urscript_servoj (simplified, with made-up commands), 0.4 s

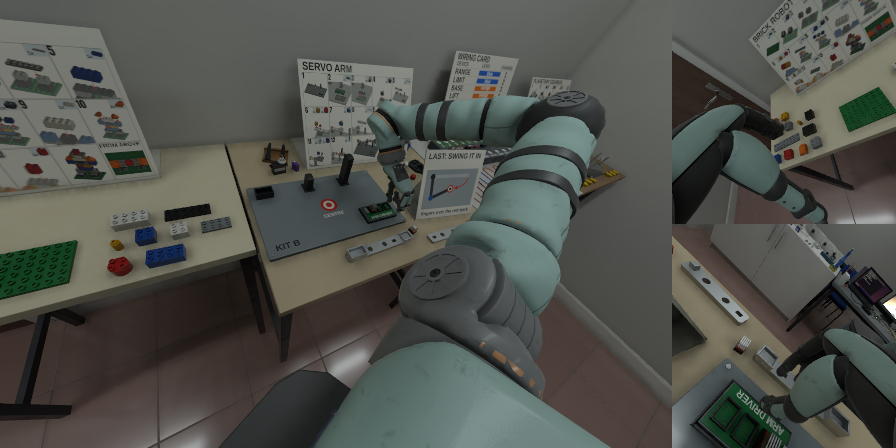R joints 49 114 -59 101 -106 126 -23, 284 -537 873, -5 -9 -99, -95 32 2, 16, tips 12 20 104, 13 59 106, 5 38 61. L joints 106 89 -54 118 123 -107 90, 492 252 1102, 0 0 -100, -100 0 0, 81, tips 13 10 103, 18 -89 104, 3 -90 105. Torso joints 155. Base. Head -49 41. Camera 174 -65 1262, 32 -57 -75, -73 -66 19
right: servoj([0.8476, 1.9977, -1.0374, 1.7704, -1.8586, 2.2031, -0.4078])
right: rq_move(204)
right: set_thumb([0.012, 0.020, 0.104])
right: set_index([0.013, 0.059, 0.106])
right: set_middle([0.005, 0.038, 0.061])
left: servoj([1.8527, 1.5611, -0.9492, 2.0635, 2.1500, -1.8693, 1.5739])
left: rq_move(0)
left: set_thumb([0.013, 0.010, 0.103])
left: set_index([0.018, -0.089, 0.104])
left: set_middle([0.003, -0.090, 0.105])
set_torso([0.155])
set_base([0.000, 0.000, 0.0000])
set_head([-0.8567, 0.7096])

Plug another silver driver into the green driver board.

right: servoj([0.8380, 2.1341, -1.2418, 1.9728, -1.9237, 1.9569, -0.3117])
right: set_thumb([0.012, 0.019, 0.104])
right: set_middle([0.005, 0.037, 0.062])
left: servoj([1.8501, 1.5579, -0.9503, 2.0602, 2.1462, -1.8675, 1.5719])
set_base([0.000, 0.000, 0.0002])
